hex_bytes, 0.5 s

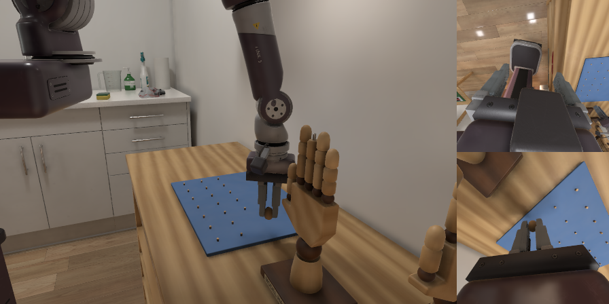R 86 321 584, 0 100 0, -98 0 20, 16. L -470 119 868, 0 100 0, 100 0 8, 94. Base. Camera 394, 0 31 95, 100 0 0

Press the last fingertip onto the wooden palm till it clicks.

8C57892A97F98035C3FEC800800800800800800000800800800
